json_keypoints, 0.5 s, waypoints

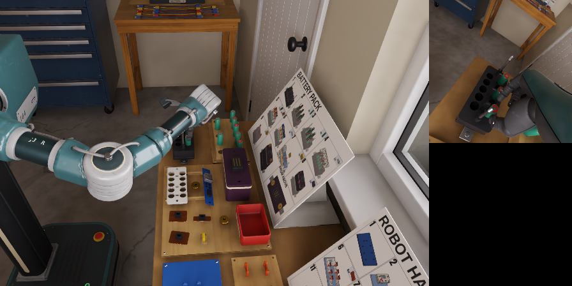R 543 89 78, -14 0 -99, -3 100 0, 15, tips 15 26 124, 15 68 125, 6 43 73, -10 40 66, -21 39 59. Camera 563 -749 758, 6 75 -65, 100 -6 2
{"arm": {"points": [559.5, 89.6, 196.9, 543.2, 71.9, 78.0, 542.0, 106.6, 78.1], "thumb": [15.1, 25.8, 124.4], "index": [15.4, 67.7, 125.3], "middle": [6.5, 43.3, 73.2], "ring": [-10.1, 40.2, 65.9], "little": [-21.3, 39.4, 59.2]}}

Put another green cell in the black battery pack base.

{"arm": {"points": [579.5, 96.3, 243.3, 571.8, 79.3, 123.5, 574.1, 114.5, 123.6], "thumb": [15.1, 25.4, 124.4], "index": [15.4, 67.9, 125.2], "middle": [6.4, 43.5, 73.5], "ring": [-10.1, 40.2, 65.6], "little": [-21.2, 39.4, 59.3]}}
